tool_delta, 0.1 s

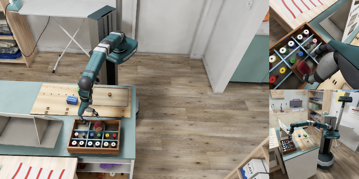R -193 1011 687, 56 82 -15, -83 52 -21, 61, tips 15 9 124, 21 85 126, 4 85 125. Base. Camera 1133, 4 73 68, 100 -6 0

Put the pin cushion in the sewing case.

R502498502500500501499t500500500i500500500m500500500 B500500500
